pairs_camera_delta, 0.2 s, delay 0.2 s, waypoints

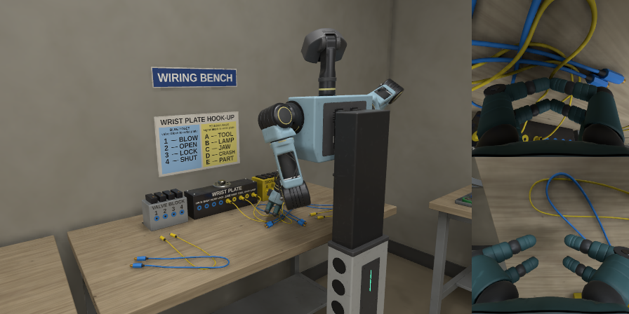R 568 133 1648, 7 99 12, -83 13 -55, 34, tips 19 -25 110, 19 25 109, -19 26 110, -19 -25 109. L 162 275 1487, -27 92 29, -35 19 -92, 0, tips 19 5 109, 19 -7 109, -19 -5 111, -19 6 111. Base. Camera 574, -3 -98 -19

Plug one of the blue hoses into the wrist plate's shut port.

R: position x=+0 y=+0 z=+0 rotation rx=+0.1 ry=-0.2 rz=-0.1 grip=+1 thumb thumb_x=+0 thumb_y=-1 thumb_z=+0 index index_x=+0 index_y=+0 index_z=+0 middle middle_x=+0 middle_y=+1 middle_z=+0 ring ring_x=+0 ring_y=-2 ring_z=+1 | L: position x=+0 y=+0 z=+0 grip=+17 thumb thumb_x=+0 thumb_y=+11 thumb_z=+0 index index_x=+0 index_y=-10 index_z=-1 middle middle_x=+0 middle_y=-11 middle_z=-2 ring ring_x=+0 ring_y=+11 ring_z=-2 | base forward=+0 left=-1 turn_left=+0.0
